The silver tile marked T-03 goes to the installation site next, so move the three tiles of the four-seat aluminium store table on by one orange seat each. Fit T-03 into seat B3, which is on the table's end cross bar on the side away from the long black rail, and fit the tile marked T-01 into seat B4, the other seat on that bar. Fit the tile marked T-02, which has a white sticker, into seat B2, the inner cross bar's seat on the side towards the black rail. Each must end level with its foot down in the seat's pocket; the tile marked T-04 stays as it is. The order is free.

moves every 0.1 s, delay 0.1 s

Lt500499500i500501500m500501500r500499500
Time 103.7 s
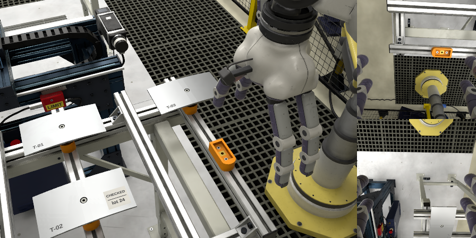C546 R557638515500600500543500410202t529383735i529616735m471616735r471384735e604594615 L545637379500600500457500590202t529617735i529383734m471383734r471617734e656582349

R500500505e503496505 L498500504t500488500i500512500m500512500r500488500
R500499513e509488514 L495501511i500512500m500512500r500488500
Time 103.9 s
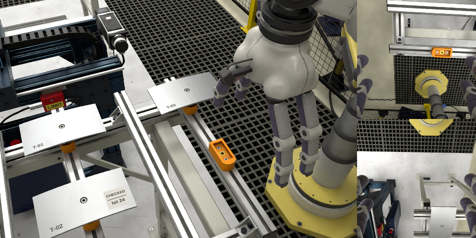C546 R557638515500600500543500410202t529383735i529616735m471616735r471384735e605593616 L545637380500600500457500590201t529613735i529387735m471387735r471613735e655582350

R500497527e515480526 L491501521t500490500i500511500m500511500r500489500
R500495541e516481538 L486502531t500494500i500511500m500511500r500489500
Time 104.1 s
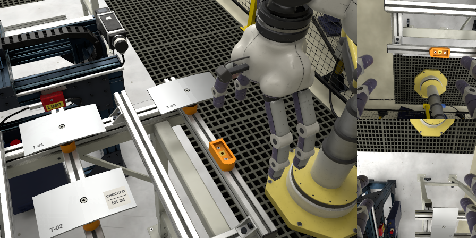C546 R557638520500600501543501410202t529383735i529616735m471616735r471384735e608589621 L543638384500600500456500590184t529605735i529396735m471396735r471604735e653580352

R500495549e512491545 L482503540500501500500t500495500i500511500m500511500r500489500
R499495553 L479504546t500494500i500511500m500511500r500489500
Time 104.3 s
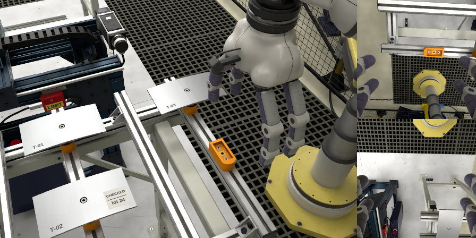C546 R557637531499600500543501410202t529383735i529616735m471616735r471384735e611586631 L539639393500600500457500590172t529601735i529403735m471403735r471597735e648577357

R499496549 L478504547t500493500i500509500m500509500r500491500
R500496542e508499534 L478504548t500492500i500504500m500504500r500496500e469497516
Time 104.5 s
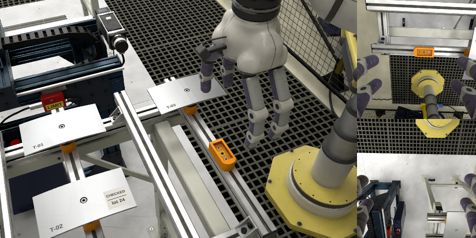C546 R557636542499600499543500410202t529383735i529616735m471616735r471384735e613587641 L534639403501600499457501590163t529597735i529409735m471409735r471591735e643573363

R500498531e511493522 L478504548501501501500t500492500i500504500m500504500r500496500e467503511
R499498519e512490512 L477507546t500502500i500504500m500504500r500496500e466506511
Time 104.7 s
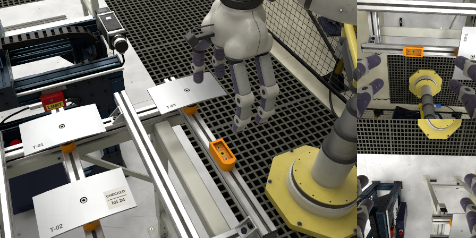C546 R557635549499600499543499410202t529383735i529616735m471616735r471384735e616586647 L529640414501600498457502590155t529591735i529410735m471410735r471590735e635573367

R500499510e507493503 L478506547502501501500t500495501i500516501m500516501r500485501e464511510
L478507546t500497500i500501500m500501500r500499500e464512510
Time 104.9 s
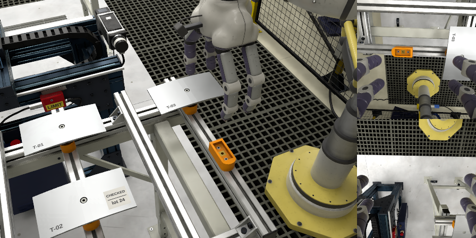C546 R557635552500600499543499410202t529383735i529616735m471616735r471384735e617584648 L525642424501600498458502591152t529593735i529415735m471415735r471585735e626574370

L478509545502501501500t500492500i500506500m500506500r500494500e465513512
L479509545t500499499i500492499m500492499r500507499e467510515
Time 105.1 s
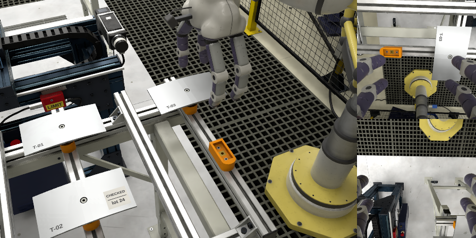C546 R557635552500600500543500410202t529383735i529616735m471616735r471384735e617584648 L520644434501600498458502591144t529587735i529417735m471417735r471583735e618576374

L481510543e468512514
L482509538502501501500e474509515
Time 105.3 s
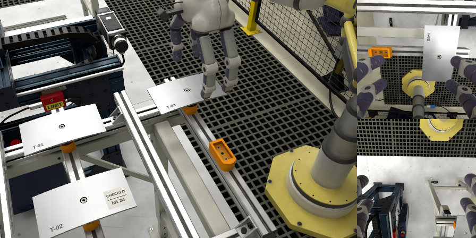C546 R557635552500600500543500410202t529383735i529616735m471616735r471384735e617584647 L515645444501600498458502591147t529587735i529415735m471415735r471585735e610578379

L485509530e479509512
L488507524e482511506
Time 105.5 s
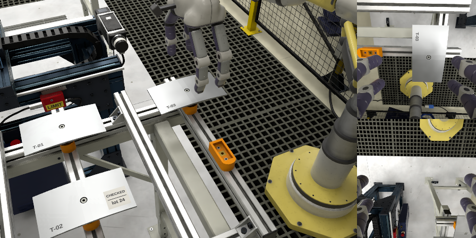C546 R557635552500600500543500410202t529383735i529616735m471616735r471384735e617584647 L512648451501600498459502591149t529588735i529413734m471413734r471587734e605580383

L492506517e487510502
L494504511e493506500
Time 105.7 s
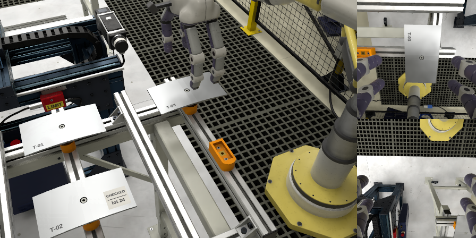C546 R557635552500600500543500410202t529383735i529616735m471616735r471384735e617584648 L510649455501600499459502591149t529588735i529413734m471413734r471587734e601582385

L497501506
L499500502501501501500
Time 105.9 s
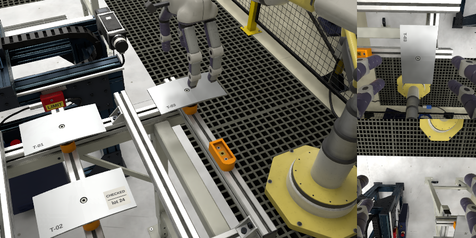C546 R557635552500600500543500410202t529383735i529616735m471616735r471384735e617584648 L509650457501600499459501591149t529588735i529413734m471413734r471587734e600582385

hold
hold
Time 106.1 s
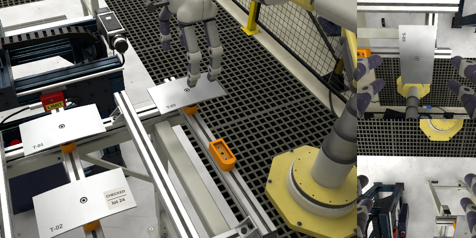C546 R557635552500600500543500410202t529383735i529616735m471616735r471384735e617584648 L509650457500600500460500592149t529588735i529413734m471413734r471587734e601582385

L500501499
L500506500
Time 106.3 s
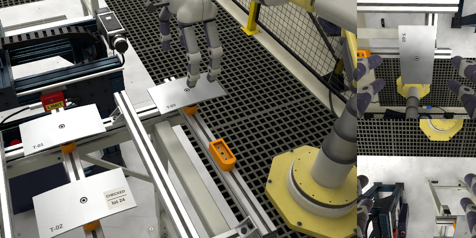C546 R557635552500600500543500410202t529383735i529616735m471616735r471384735e617584648 L509650457500600500460500592149t529588735i529413734m471413734r471587734e601582385

L500513500
L500524500
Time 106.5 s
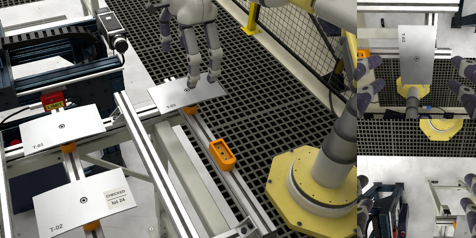C546 R557635552500600500543500410202t529383735i529616735m471616735r471384735e617584648 L509653457500600500460500592149t529588735i529413734m471413734r471587734e600583384

L501533501e493517487
L501538501e488526483
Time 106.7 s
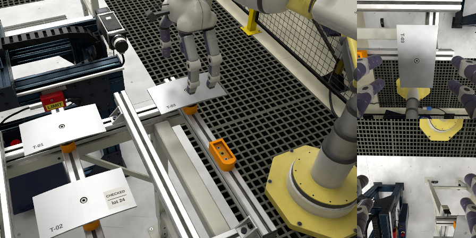C546 R557635552500600500543500410202t529383735i529616735m471616735r471384735e617584648 L510659458500600499460501592150t529588735i529412734m471412734r471587734e599586382

L500541500t500495500i500505500m500505500r500495500e490523485
L500534500t500492500i500506501m500506501e494514490
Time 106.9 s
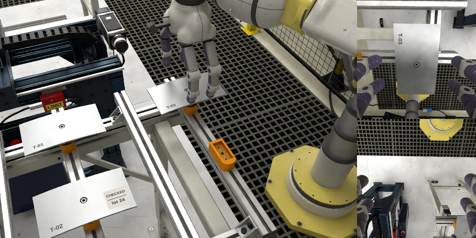C546 R557635552500600500543500410202t529383735i529616735m471616735r471384735e617584648 L509671457500600499460501592145t529585735i529414734m471414734r471585734e597591379

L501527501t500492500i500505500m500505500
L500518500t500491500i500512500m500512500r500487500
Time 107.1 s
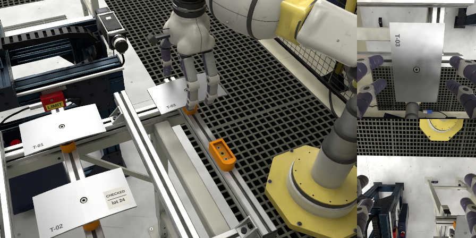C546 R557635552500600500543500410202t529383735i529616735m471616735r471384735e617584648 L510675458500600499460501592138t529581735i529417735m471417735r471583734e595593378

L500512499i500511500m500511500
L500505499t500495500i500512500m500512500r500488500
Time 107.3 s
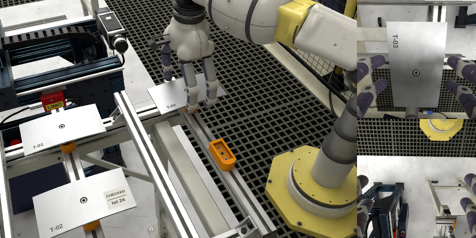C546 R557635552500600500543500410202t529383735i529616735m471616735r471384735e617584648 L509678458500600499460501592125t529576735i529425735m471425735r471574734e595594377

Lt500495500i500512500m500512500r500488500
Lt500494500i500512500m500512500r500499500
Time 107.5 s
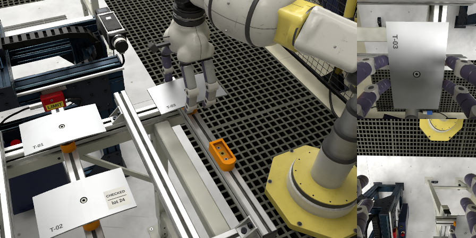C546 R557635552500600500543500410202t529383735i529616735m471616735r471384735e617584648 L510678457500600500460500592116t529572735i529431735m471431735r471571734e595594377

Lt500493500i500499500m500499500
L500500501t500499500i500504500m500504500r500494500
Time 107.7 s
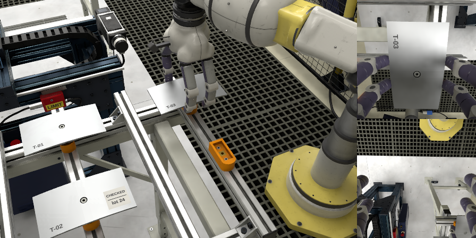C546 R557635552500600500543500410202t529383735i529616735m471616735r471384735e617584648 L510678457500600500460500592115t529571735i529431735m471431735r471572734e595594377

Lt500491500i500515499m500515499r500480499
Lt500483499i500529497m500529497r500470497
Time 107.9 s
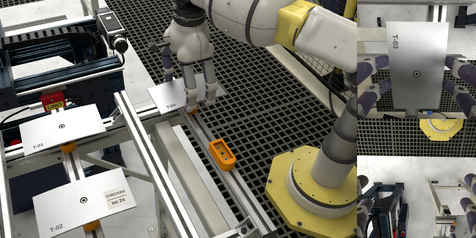C546 R557635552500600500543500410202t529383735i529616735m471616735r471384735e617584648 L509678458500600500460500592113t529570735i529431735m471431735r471570735e595594377

Lt500480498i500533495m500533495r500467496
Lt500481498
L500495500
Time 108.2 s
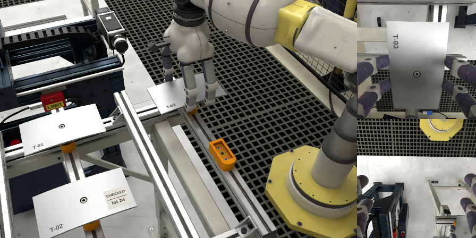C546 R557635552500600500543500410202t529383735i529616735m471616735r471384735e617584648 L510678458500600500460500592112t529570735i529433735m471433735r471570734e595594377

L500489500i500531496m500531496
L501481499
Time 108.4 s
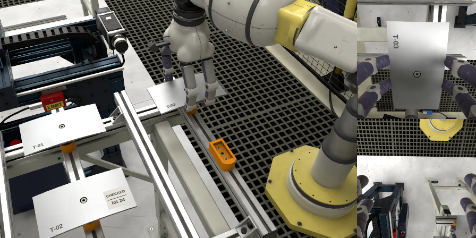C546 R557635552500600500543500410202t529383735i529616735m471616735r471384735e617584648 L509677458500600500460500592112t529570735i529433735m471433735r471570734e596593377

L502476496
L506477485
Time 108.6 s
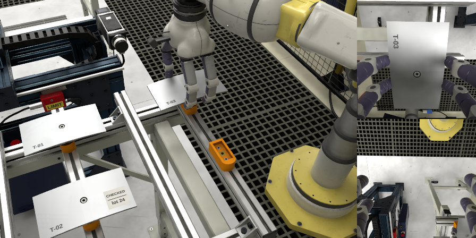C546 R557635552500600500543500410202t529383735i529616735m471616735r471384735e617584648 L510672457500600500460500592112t529570735i529433735m471433735r471570734e597592377

L512483472e515503479
L517491461e520510468
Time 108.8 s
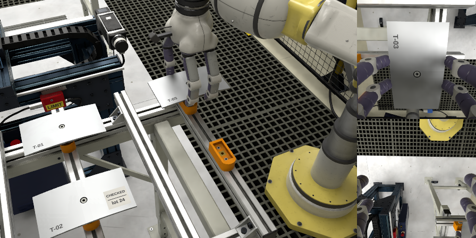C546 R557635552500600500543500410202t529383735i529616735m471616735r471384735e617584648 L512668451500600500460500592112t529570735i529433735m471433735r471570734e600592373

L520496455
L522498452
